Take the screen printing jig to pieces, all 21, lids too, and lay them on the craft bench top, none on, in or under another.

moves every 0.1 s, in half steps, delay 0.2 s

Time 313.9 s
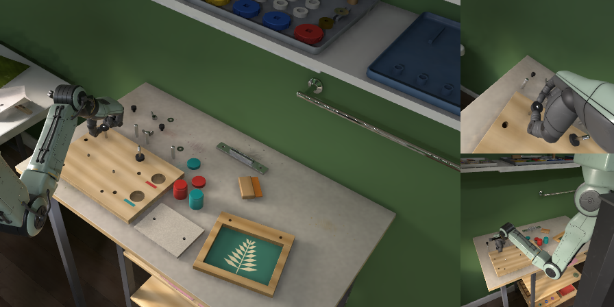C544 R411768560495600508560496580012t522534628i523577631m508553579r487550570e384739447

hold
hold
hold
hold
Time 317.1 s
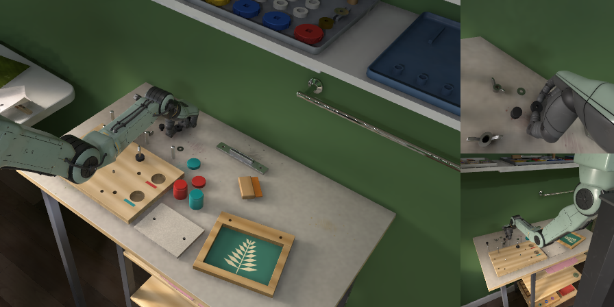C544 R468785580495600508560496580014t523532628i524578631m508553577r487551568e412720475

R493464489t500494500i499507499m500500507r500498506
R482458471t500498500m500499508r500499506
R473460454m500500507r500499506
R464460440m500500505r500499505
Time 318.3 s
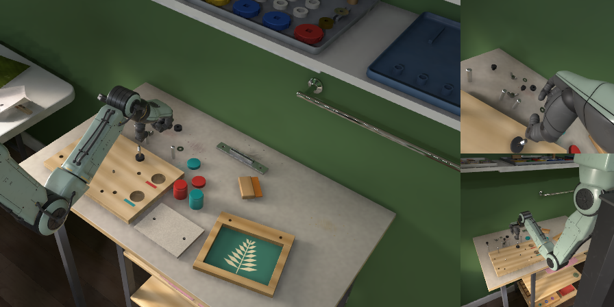C544 R448762549496600509560495580022t523528629i522585630m508552590r487549579e396737449

R476508463
R487518481
R495518494
R500512500
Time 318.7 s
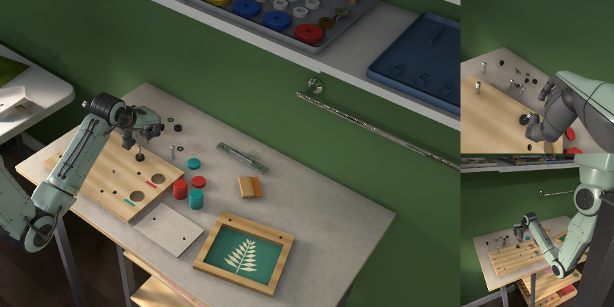C544 R441761538496600509560495580022t523528629i522585630m508552590r487549579e390740439

R500506500
R501502498
hold
hold
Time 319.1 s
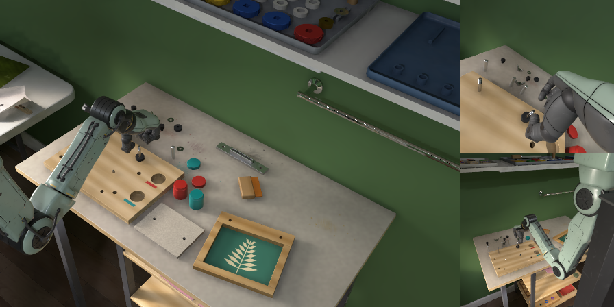C544 R441763538495600508560496580022t523528629i522585630m508552590r487549579e389741438

hold
R500518500
R501538498
R501550498
R501554498
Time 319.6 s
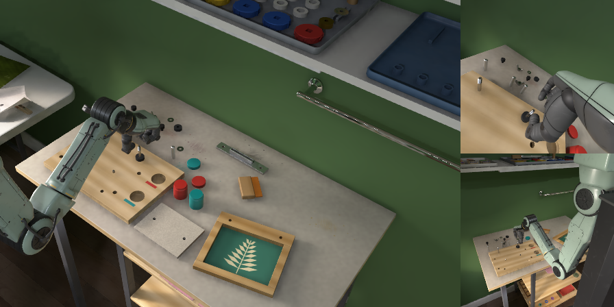C544 R441764537495600508560496580022t523528629i522586630m508552590r487549579e389741437

R501550498
R502538501
R502526501
R500516500
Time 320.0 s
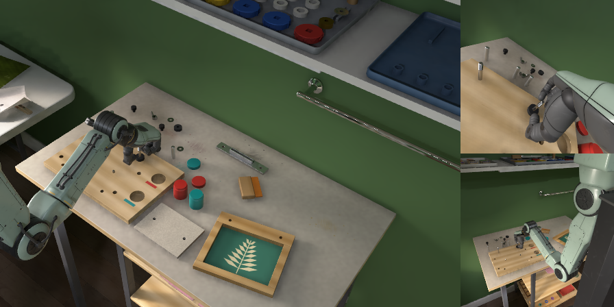C544 R441776537495600508560497580022t523528629i522586630m508552590r487549579e387741434

R500508500
hold
R500502500
Rt499500500
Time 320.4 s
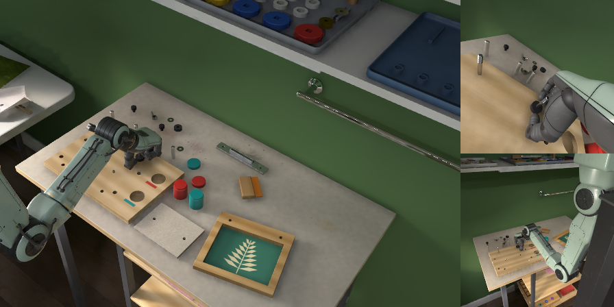C544 R441780537495600508560496580022t523528628i522586630m508552590r487549579e387742433

Rt499501500i500499500
Rt500504500i501495500
R500504500t500504500
Rt500504500i500495500
Ri500496500
Ri500496501
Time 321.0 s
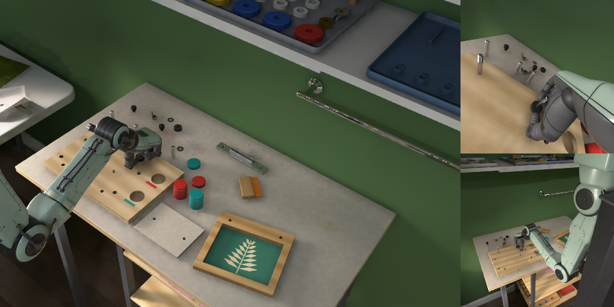C544 R441780537495600508560496580017t522530628i523581630m508552590r487549579e387742433

Rt500502501i501496501
Rt500503501i501495500
Rt500501500i500499499
Rt500502499i500497498m500500499r500500499
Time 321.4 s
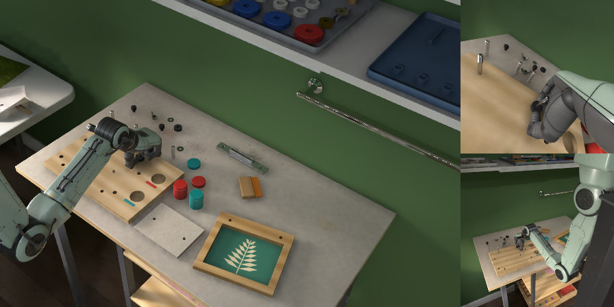C544 R441780537495600508560496580013t522532628i523577631m508552590r487549579e387742433

Rt501504498i501495497m500500496r500500497
R500502500t500506498i501493497r500500496
R500498500m500500496
R500492500t500506498i501492497m500500496r500500497
R499484502t500503499i501494498m500500496r500500497
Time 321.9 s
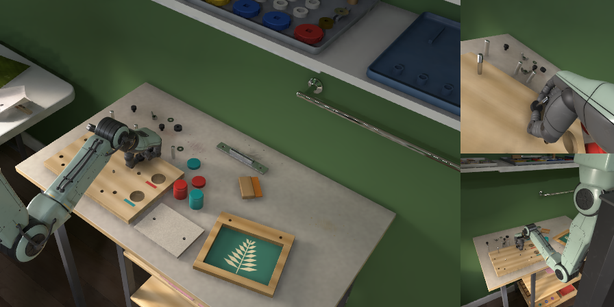C544 R441780537495600508560496580010t523535628i524576630m508552586r487549577e386742433

R497472501t500501500i500496499m500500496r500500497
R498460499m500500496r500501497
R498452499t501502499i501495498r500501497
R498452499t501503498i501494497m500501497r500501497
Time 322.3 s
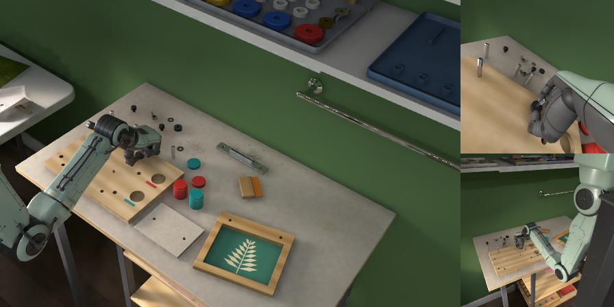C544 R441775537496600508560496580010t522535629i523576631m508552581r487549572e387741434

R499456502t501501499i501495499r500501498
R499466502t500502499i501495498
R500482500t500501499m500500501
R500494500r500500501
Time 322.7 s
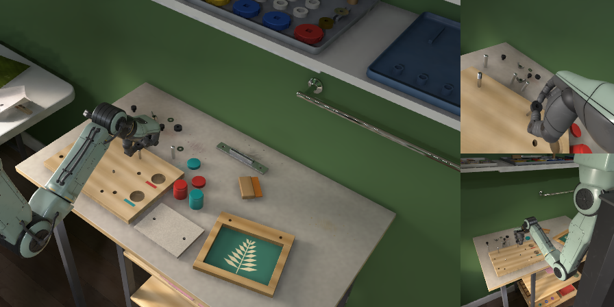C544 R441766537495600508560496580011t523535629i523576631m508553577r487550569e388741436

hold
hold
R512490514
R528484532i501496499m500500501
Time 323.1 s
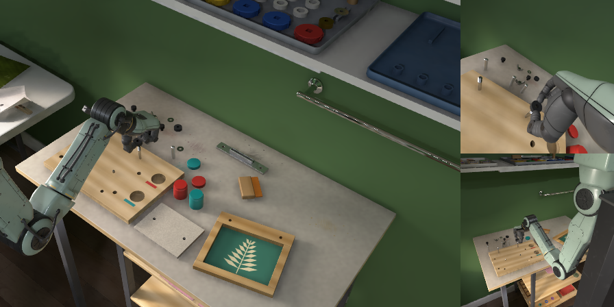C544 R441764537495600508560496580011t523535629i524576631m508553578r487550570e389741437

R544500554i500497499r500500501
R555524570m500500502
R559544573r500500501
R555558566i501496498
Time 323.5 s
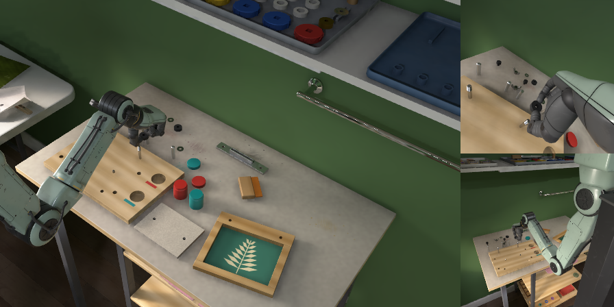C544 R447763544495600508560496580011t523535629i524576631m508553579r487550570e393739444

R543566549t500502499i501495498m500500499
R531568535t500503499m500500498r500500498
R515558517t500503498i501495498m500500497r500501498
R505544506t500504498i501494498r500501498
